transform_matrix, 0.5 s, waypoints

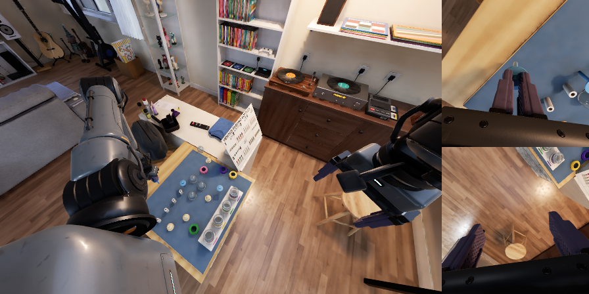R 461 47 1424, 0 0 -100, 0 100 0, 94. L -20 571 895, 0 0 -100, 92 -40 0, 12. Base. Camera 191 66 1738, 25 53 -81, 91 -42 0
right matrix: -1.000 0.000 0.000 0.461 0.000 1.000 0.000 0.047 0.000 0.000 -1.000 1.424; gripper: 0.094
left matrix: 0.402 0.916 -0.002 -0.020 0.916 -0.402 0.000 0.571 -0.001 -0.002 -1.000 0.895; gripper: 0.012
base: 0.000 0.000 0.000

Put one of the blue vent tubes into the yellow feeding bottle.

left matrix: 0.402 0.916 0.000 0.085 0.916 -0.402 -0.002 0.423 -0.002 0.001 -1.000 0.950; gripper: 0.007
